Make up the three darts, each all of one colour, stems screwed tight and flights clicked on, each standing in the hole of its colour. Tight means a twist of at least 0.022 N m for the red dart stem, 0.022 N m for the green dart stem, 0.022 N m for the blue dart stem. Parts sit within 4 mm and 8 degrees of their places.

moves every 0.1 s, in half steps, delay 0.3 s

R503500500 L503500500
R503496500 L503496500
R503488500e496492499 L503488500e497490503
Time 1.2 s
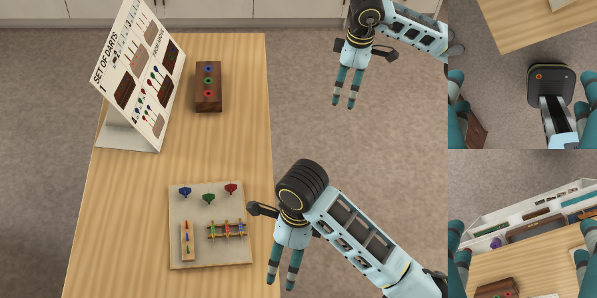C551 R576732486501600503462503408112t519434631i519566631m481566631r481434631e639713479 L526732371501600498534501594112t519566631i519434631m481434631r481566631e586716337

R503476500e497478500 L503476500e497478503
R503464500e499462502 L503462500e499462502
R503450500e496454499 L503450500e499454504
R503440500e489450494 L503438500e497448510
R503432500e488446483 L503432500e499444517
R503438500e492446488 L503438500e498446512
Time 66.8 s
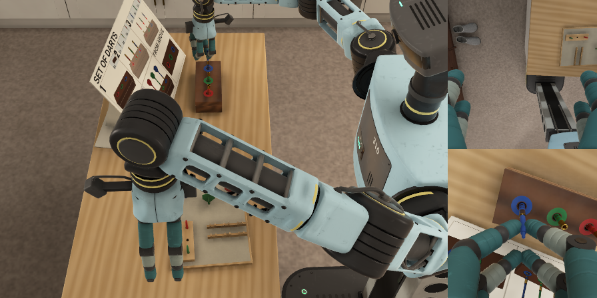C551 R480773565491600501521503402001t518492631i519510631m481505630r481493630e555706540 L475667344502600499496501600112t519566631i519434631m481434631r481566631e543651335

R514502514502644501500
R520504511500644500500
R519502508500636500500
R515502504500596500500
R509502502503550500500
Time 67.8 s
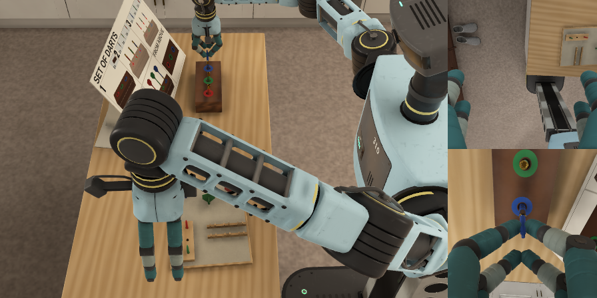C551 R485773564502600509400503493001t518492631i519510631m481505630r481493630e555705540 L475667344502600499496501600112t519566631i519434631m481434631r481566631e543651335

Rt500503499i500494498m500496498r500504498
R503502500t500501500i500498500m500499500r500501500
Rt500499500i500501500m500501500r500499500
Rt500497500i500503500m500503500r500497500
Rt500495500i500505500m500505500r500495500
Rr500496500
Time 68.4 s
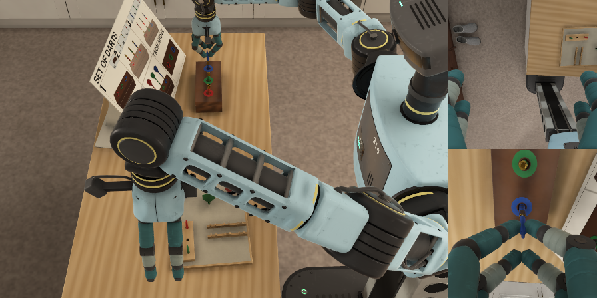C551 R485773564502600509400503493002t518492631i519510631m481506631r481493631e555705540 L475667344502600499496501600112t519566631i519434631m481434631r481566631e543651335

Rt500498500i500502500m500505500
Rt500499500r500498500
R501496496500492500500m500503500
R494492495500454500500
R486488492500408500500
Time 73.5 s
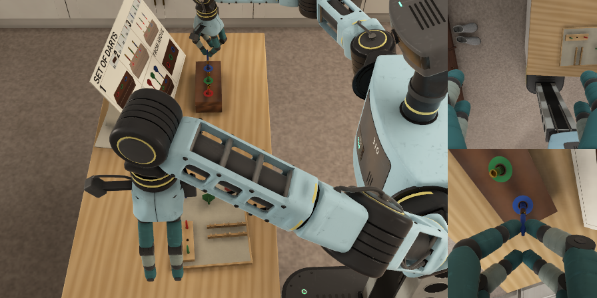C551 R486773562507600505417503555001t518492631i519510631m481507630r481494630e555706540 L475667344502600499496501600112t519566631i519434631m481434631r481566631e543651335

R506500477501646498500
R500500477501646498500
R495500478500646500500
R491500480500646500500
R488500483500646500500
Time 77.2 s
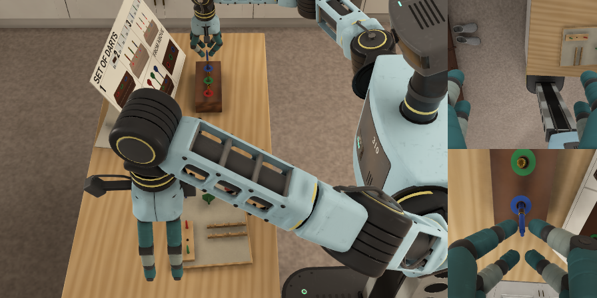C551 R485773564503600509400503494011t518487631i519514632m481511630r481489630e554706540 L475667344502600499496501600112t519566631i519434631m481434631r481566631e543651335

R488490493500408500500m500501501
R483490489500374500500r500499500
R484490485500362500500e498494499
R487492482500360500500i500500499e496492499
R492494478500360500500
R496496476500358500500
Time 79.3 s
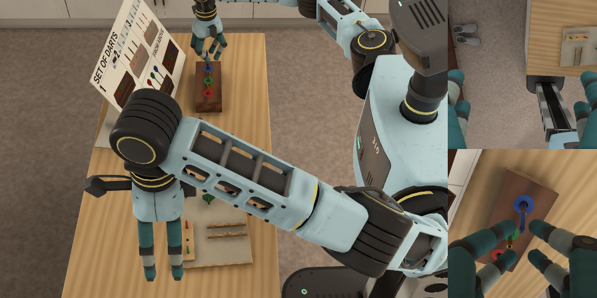C551 R480771559503600491580503560012t518486631i519514631m481514631r481486631e555706540 L475667344502600499496501600112t519566631i519434631m481434631r481566631e543651335

R502498520500358500500
R498498519500358500500
R495500516500358500500
R493502515500364500500
R491502511501386498500
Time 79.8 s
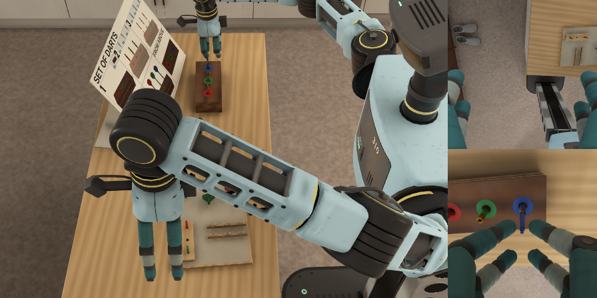C551 R483772559509600497497503600012t518486631i519514631m481514631r481486631e555705540 L475667344502600499496501600112t519566631i519434631m481434631r481566631e543651335

R492502507500414500500
R496500502502448501500
hold
hold
R501498498500500500500
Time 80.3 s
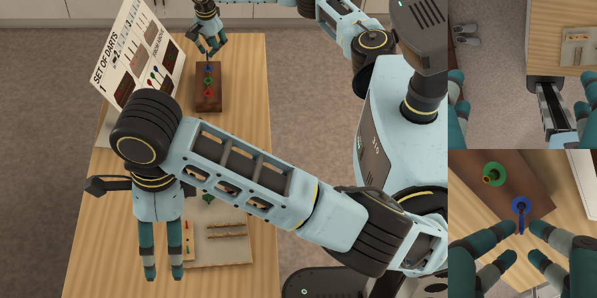C551 R485772562508600505418504558012t518486631i519514631m481514631r481486631e554706539 L475667344502600499496501600112t519566631i519434631m481434631r481566631e543651335

hold
hold
hold
Rt500505500i500496500m500494500r500505500
hold
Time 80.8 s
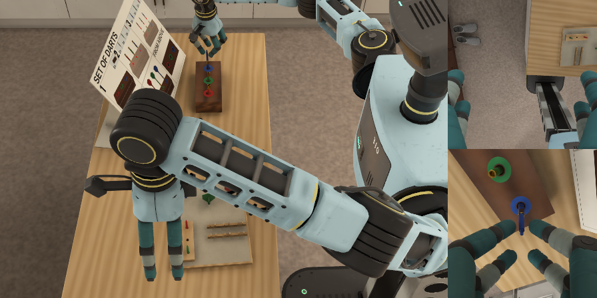C551 R485772562507600506413503549012t518486631i519514631m481514631r481486631e554706540 L475667344502600499496501600112t519566631i519434631m481434631r481566631e543651335

Rt500505500i500496500m500494500r500505500
Rt500505500i500496500m500494500r500505500
R504498498t500501500i500496500r500505500
R507498498t500502499i500498499m500497499r500502499
R508500499t500505497i500493497m500493496r500506497
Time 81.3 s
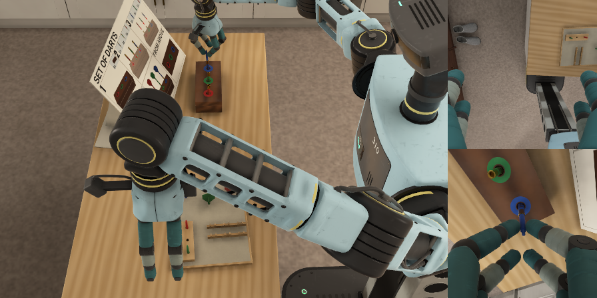C551 R485772562507600506413503549003t518491632i519511631m481507632r481492631e554706539 L475667344502600499496501600112t519566631i519434631m481434631r481566631e543651335

R507500498i500494497
R505502497500508500500t500506498i500493497m500493497r500507497
R509502492500548500500
R514500488500596500500
R515500484500630500500t500504498
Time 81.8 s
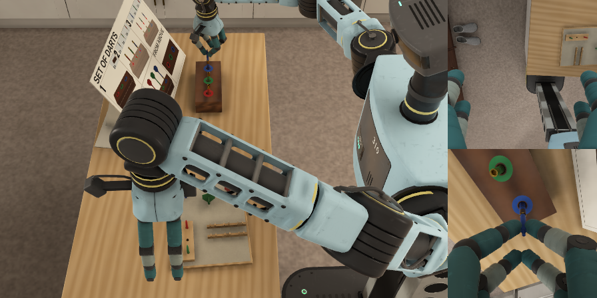C551 R486773562507600506413503549002t518492631i519510631m481505631r481493631e555706540 L475667344502600499496501600112t519566631i519434631m481434631r481566631e543651335

R513500480500644500500
R509500479500646500500e496496499
R506500477500646500500
R500500477500646500500
R496500476500646500500
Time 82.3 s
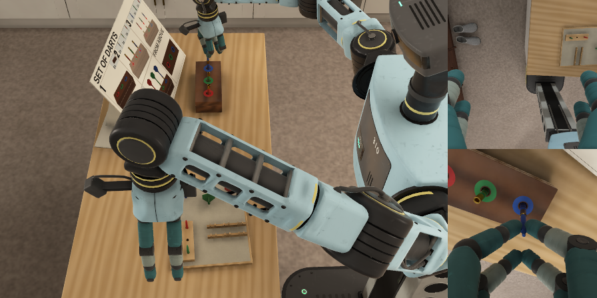C551 R484773559509600499483503598001t518493631i519510631m481505631r481493631e555706540 L475667344502600499496501600112t519566631i519434631m481434631r481566631e543651335

R492500481500646500500
R488500483500646500500
R484500487500646500500
R482502491499646502500
R481500495499646502500
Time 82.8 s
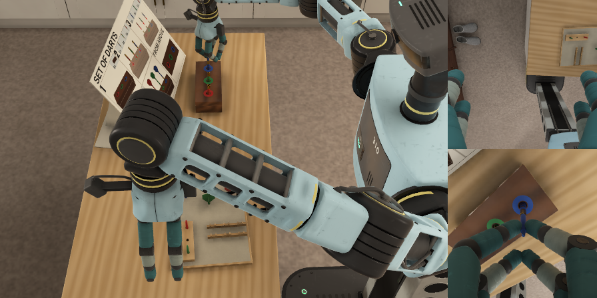C551 R481773559503600492573503569001t518492631i519510631m481505631r481493631e555705540 L475667344502600499496501600112t519566631i519434631m481434631r481566631e543651335

R481500498500646500500
R482500503500646500500
R482500509500646500500
R487500513502646501500e497496500
R490500515500648503500e496494502
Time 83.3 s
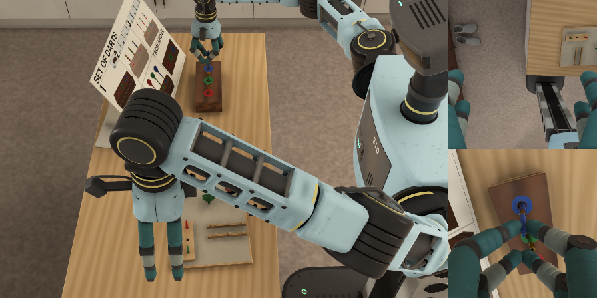C551 R479773562494600494590503456001t518492631i519510631m481505631r481493631e556706540 L475667344502600499496501600112t519566631i519434631m481434631r481566631e543651335

R493500518500648503500
R498500519499646502500
R502500520500646500500
R506500518500646500500
R511500519502646501500
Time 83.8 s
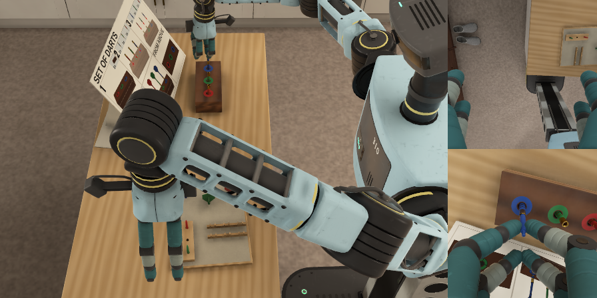C551 R481773565491600503512504401001t518492631i519510631m481505631r481493631e556705540 L475667344502600499496501600112t519566631i519434631m481434631r481566631e543651335

R513500516502646501500
R518500512502646501500
R519500508500638500500
R515500504500598500500
hold
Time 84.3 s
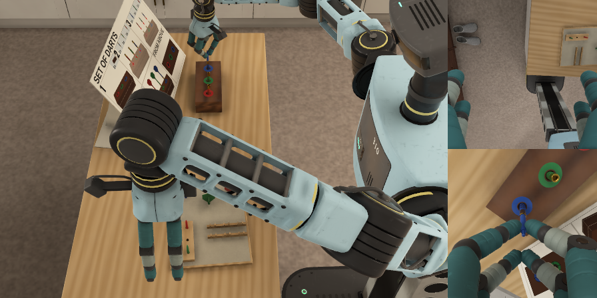C551 R484773565498600509417504444001t518492631i519510631m481505631r481493631e555705540 L475667344502600499496501600112t519566631i519434631m481434631r481566631e543651335

R503500500502516501500
hold
hold
hold
Rt500503499i500494498m500495498r500505498
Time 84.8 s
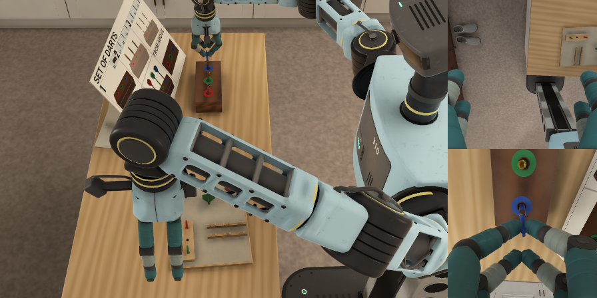C551 R485773564503600509400503495001t518492631i519510631m481505631r481493631e555706540 L475667344502600499496501600112t519566631i519434631m481434631r481566631e543651335

Rt500501499i500498499m500498499r500502499
Rt500499500i500501500m500501500r500499500
Rt500497500i500504500m500503500r500497500
Rt500495500i500505500m500505500r500495500
hold
R503496497500500500500i500501500m500506500r500496500
hold
R503496497500492500500
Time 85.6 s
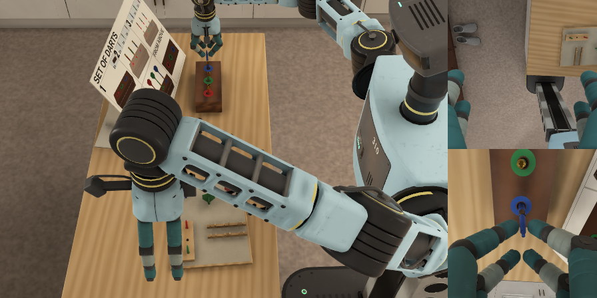C551 R485773564503600509400503495010t518488631i519514631m481509631r481489631e555706540 L475667344502600499496501600112t519566631i519434631m481434631r481566631e543651335

R495494496500452500500
R488490493500408500500
R483488489500374500500
R484490485500362500500e494490501
R488494483500358500500e497496497
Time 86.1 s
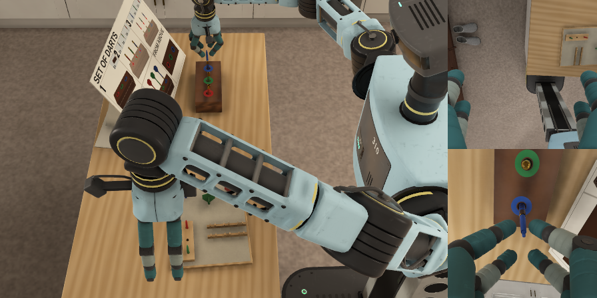C551 R484773564501600509404503472012t518486631i519514631m481514631r481486631e555706540 L475667344502600499496501600112t519566631i519434631m481434631r481566631e543651335

R492494481500358500500e498498499
R496498479500358500500e498500499
R499498479500360500500
R503498477500360500500
R508496478500358500500
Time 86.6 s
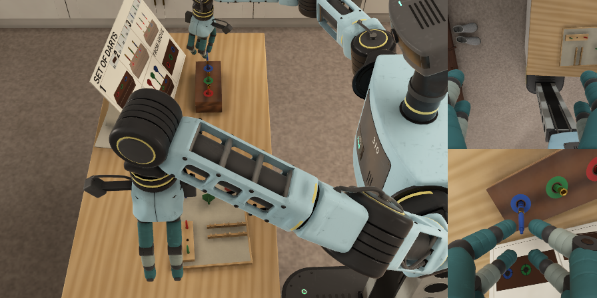C551 R481771565493600506467503406011t518486631i519514631m481514631r481486631e555705540 L475667344502600499496501600112t519566631i519434631m481434631r481566631e543651335

R512498479500358500500
R517498483500358500500
R520498488500358500500
R522498492500358500500
R524498496500358500500
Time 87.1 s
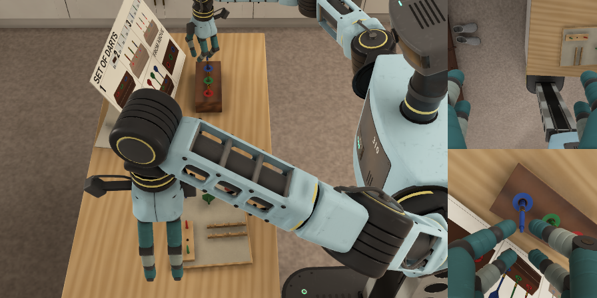C551 R479772563492600497566503425011t518486631i519514631m481514631r481486631e555705540 L475667344502600499496501600112t519566631i519434631m481434631r481566631e543651334

R522498498500358500500
R522498502500358500500
R521498506500360500500
R520498511500360500500
R516498515500360500500
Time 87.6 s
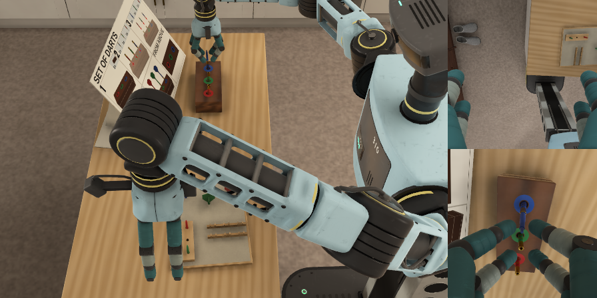C551 R479772560499600491597503522011t518486631i519514631m481514631r481486631e555705540 L475667344502600499496501600112t519566631i519434631m481434631r481566631e543651334

R512496517500358500500
R506496518500358500500e494496498
R503498518500358500500e494496498
R499498517501358498500e494494498
R495500516501358498500
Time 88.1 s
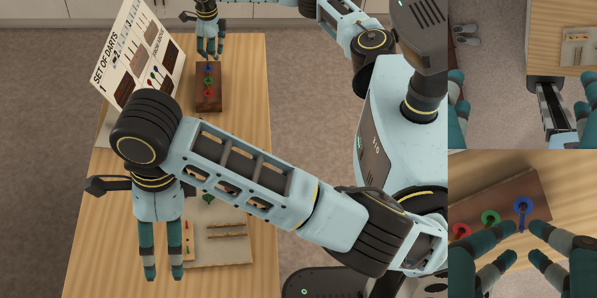C551 R482771559507600495528503596011t518486631i519514631m481514631r481486631e555706540 L475667344502600499496501600112t519566631i519434631m481434631r481566631e543651334

R492500514500362500500
R491502511500384500500
R494502508500414500500
R496502502500450500500
hold
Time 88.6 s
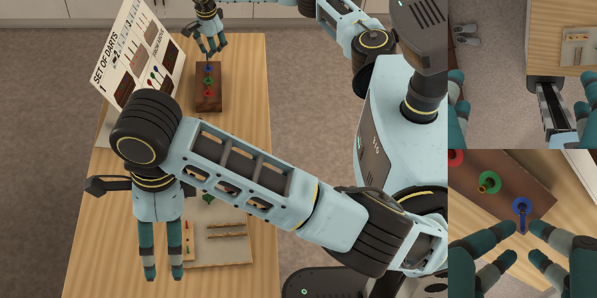C551 R485772561509600504431503572011t518486631i519514631m481514631r481486631e554705540 L475667344502600499496501600112t519566631i519434631m481434631r481566631e543651335

hold
R501498498
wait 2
Rt500504500i500496500m500494499r500505500
hold
Rt500504500i500496500m500495500r500505500
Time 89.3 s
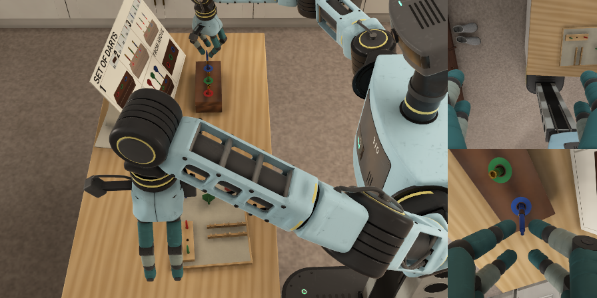C551 R485772562507600506412503548011t518486631i519514631m481514631r481486631e554705539 L475667344502600499496501600112t519566631i519434631m481434631r481566631e543651335

Rt500504500i500496500m500496500r500505500
Rt500504500i500496500m500496500r500505500
Rt500501499i500499499m500499499r500502499
Rt500503498i500494497m500495497r500505497
hold
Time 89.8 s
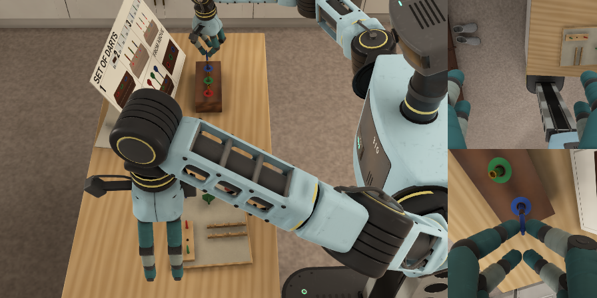C551 R485772562507600506412503548003t518491631i519510631m481508631r481492631e554705539 L475667344502600499496501600112t519566631i519434631m481434631r481566631e543651335

Rt500504499i500493498m500494498r500505498
R506498499
R508498499
R508500499
R507502498500508500500
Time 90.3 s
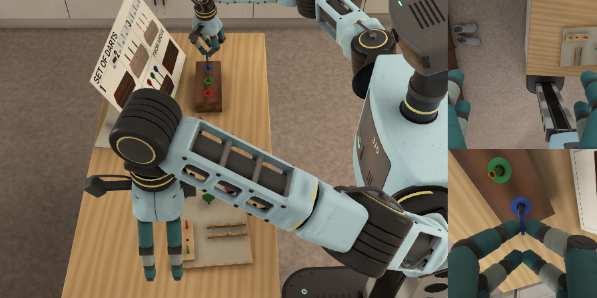C551 R485772562507600506412503548002t518491631i519509631m481506630r481494630e554705539 L475667344502600499496501600112t519566631i519434631m481434631r481566631e543651335

R509502495500548500500
R513502490500594500500
R514502483500630500500
R513502480500644500500
R509502479500648500500
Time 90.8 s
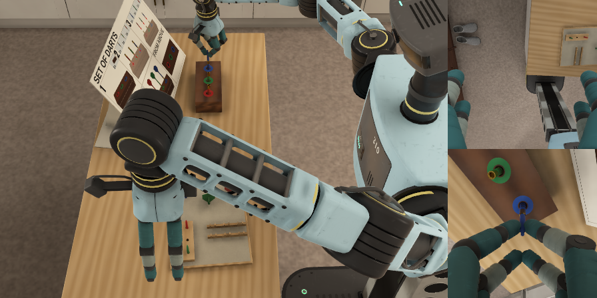C551 R486773561508600504426503567002t518491631i519509631m481506630r481493631e555705540 L475667344502600499496501600112t519566631i519434631m481434631r481566631e543651335

R506502477500648500500
R500502477500648500500
R498500478500646500500
R492500481498646499500
R488502483498646499500e496496499
